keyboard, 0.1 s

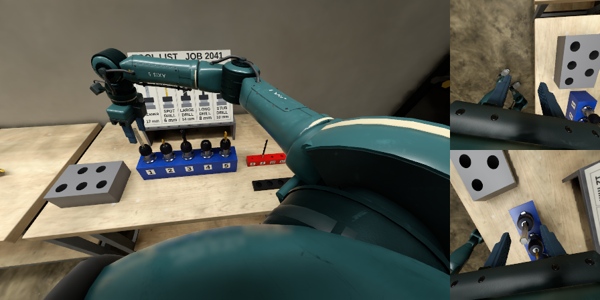R -293 321 390, -14 99 1, 5 0 100, 54. L -502 283 102, 0 100 0, 17 0 99, 50. Base. Head -40 46. Camera 1334, 0 72 70, 100 0 0

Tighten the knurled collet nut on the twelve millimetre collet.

R> f2 e3 j2
